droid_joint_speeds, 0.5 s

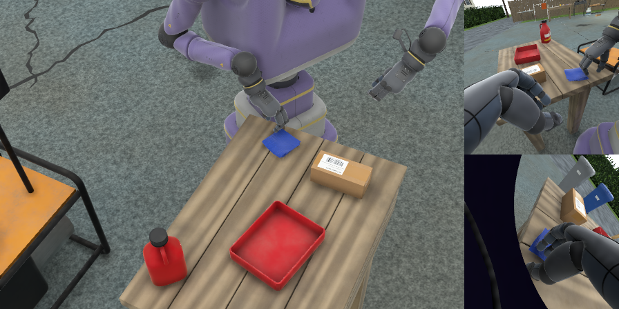R joints -30 14 -11 137 3 -70 1, 251 -206 834, -8 -6 -100, 96 27 -9, 31, tips 27 25 106, 26 72 107, 7 72 107. L joints 61 34 -77 94 98 -52 -7, 410 45 939, -45 -23 -86, -48 88 1, 20, tips 27 -16 106, 26 -52 107, 7 -52 107. Torso joints 409. Camera 1289 -881 2112, -58 30 -75, 52 85 -6

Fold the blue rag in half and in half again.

[0.17, 0.39, 0.02, -0.03, 0.58, 0.07, -0.32, 0.62, 0.000, 0.000, 0.000, 0.000, 0.000, 0.000, 0.000, 0.000, 0.000, 0.00, 0.00, 0.00, 0.00, 0.00, 0.00, 0.00, 0.76, 0.000, 0.000, 0.000, 0.000, 0.000, 0.000, 0.000, 0.000, 0.000, 0.000]
